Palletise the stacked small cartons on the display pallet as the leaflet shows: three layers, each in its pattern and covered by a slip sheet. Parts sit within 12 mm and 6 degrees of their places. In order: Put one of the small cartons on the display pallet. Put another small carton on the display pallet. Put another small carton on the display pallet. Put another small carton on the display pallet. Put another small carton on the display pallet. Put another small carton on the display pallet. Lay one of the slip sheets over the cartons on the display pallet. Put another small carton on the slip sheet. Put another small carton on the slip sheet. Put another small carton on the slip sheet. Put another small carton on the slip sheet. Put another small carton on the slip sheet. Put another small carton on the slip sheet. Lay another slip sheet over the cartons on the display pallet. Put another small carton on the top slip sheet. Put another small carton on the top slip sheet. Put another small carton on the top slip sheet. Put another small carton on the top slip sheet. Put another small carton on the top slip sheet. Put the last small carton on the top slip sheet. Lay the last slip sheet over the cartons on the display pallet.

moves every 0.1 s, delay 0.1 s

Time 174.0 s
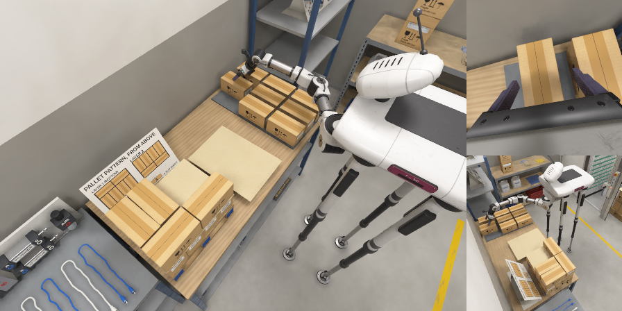C556 R511769583456582537564500577107e612733513

R490518496
R497526499
R500525500
R500517499
R500508499
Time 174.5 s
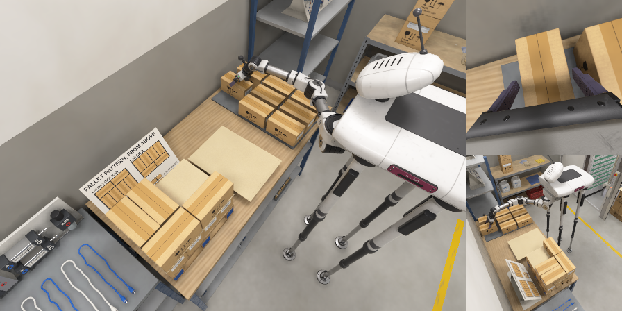C556 R507779582457582537565500576107e609737513

hold
hold
R500500500500500500484
hold
hold
hold
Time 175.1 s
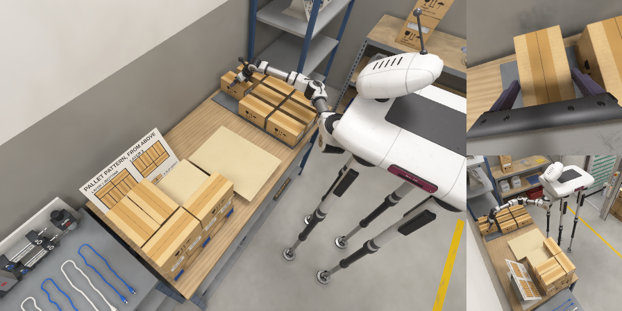C556 R507780582457582537565500576096e610738512

hold
R500500500
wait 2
R499491499500500500505
R496482496
R487476486
R478478475
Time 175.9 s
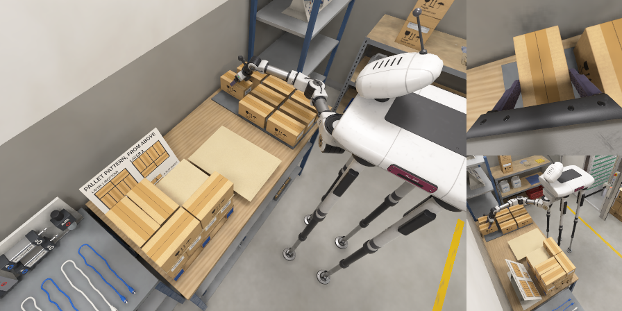C556 R506776580457582537566500576095e609735513

R470480465
R467481460
R467481457e482492499
R468482457500499500500
R469482455
